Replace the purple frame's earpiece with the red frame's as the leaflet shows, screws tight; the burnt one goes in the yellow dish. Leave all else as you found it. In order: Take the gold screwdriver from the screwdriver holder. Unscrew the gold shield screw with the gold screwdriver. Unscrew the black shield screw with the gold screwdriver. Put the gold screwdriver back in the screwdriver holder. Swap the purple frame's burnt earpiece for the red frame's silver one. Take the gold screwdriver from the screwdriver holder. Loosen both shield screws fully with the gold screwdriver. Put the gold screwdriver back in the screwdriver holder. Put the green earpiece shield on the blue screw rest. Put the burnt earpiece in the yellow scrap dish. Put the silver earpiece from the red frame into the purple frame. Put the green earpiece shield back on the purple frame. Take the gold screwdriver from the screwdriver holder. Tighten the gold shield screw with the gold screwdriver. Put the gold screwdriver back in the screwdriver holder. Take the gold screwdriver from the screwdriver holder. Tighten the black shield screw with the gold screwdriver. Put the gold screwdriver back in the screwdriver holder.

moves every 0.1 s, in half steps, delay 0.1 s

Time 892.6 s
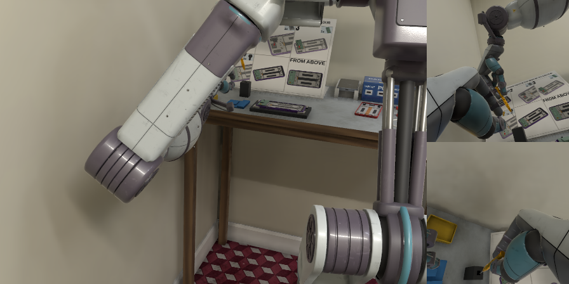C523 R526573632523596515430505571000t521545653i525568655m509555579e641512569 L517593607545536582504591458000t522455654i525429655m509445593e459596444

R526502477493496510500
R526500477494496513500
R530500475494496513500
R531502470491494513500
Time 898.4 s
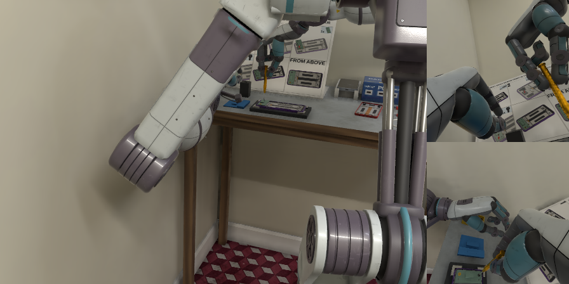C523 R546586609491600504427491567000t522545653i524568656m509555579e679509562 L524593630545536582504591458000t522455654i525429655m509445593e465603468

hold
hold
R500504500500506500500
R500504500500512500500
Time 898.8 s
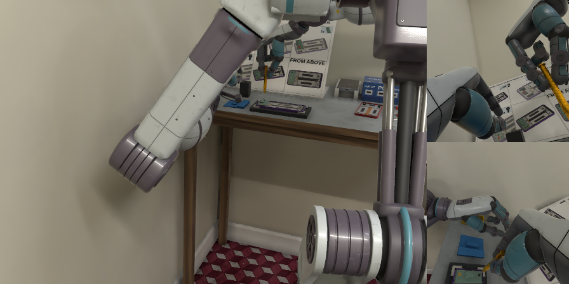C523 R546586609491600504427491568000t522545653i524568656m509555579e679510562 L524593630545536582504591458000t522455654i525429655m509445593e465603468

R500504500500518500500
R502504501501524498500
R502504501501530498500
R500504500500532500500
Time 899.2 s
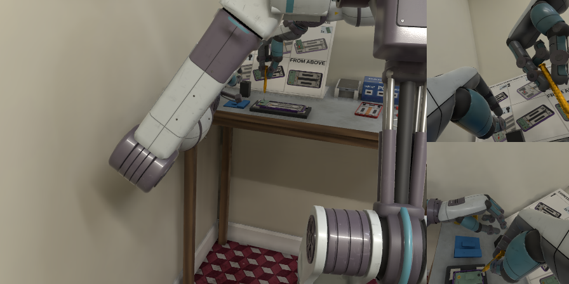C523 R546586609492600505439491578000t522545653i524568656m509555579e678512562 L524593630545536582504591458000t522455654i525429655m509445593e465603468

R500504497500534500500
R501504498501534498500
R500504500501534498500
R498504499501534498500
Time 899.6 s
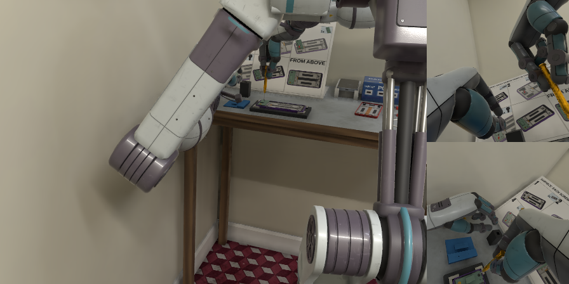C523 R546586609493600507460491591000t522545653i524568656m509555579e675516563 L524593630545536582504591458000t522455654i525429655m509445593e465603468

R500504497501532498500
R500504497500532497500
R500504500500534497500
R498504499501534498500
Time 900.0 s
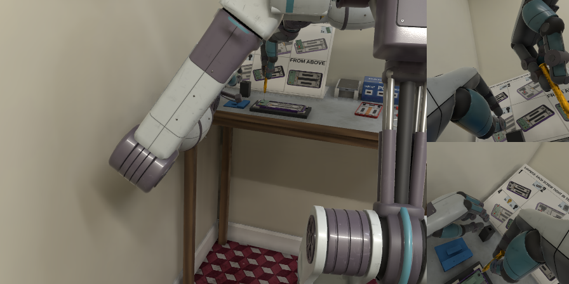C523 R546586609495600508483492598000t522545653i524568656m509555579e669518564 L524593630545536582504591458000t522455654i525429655m509445593e465603468

R498504499501534498500
R498504499500534497500
R498504499500534497500
R498504499501534498500
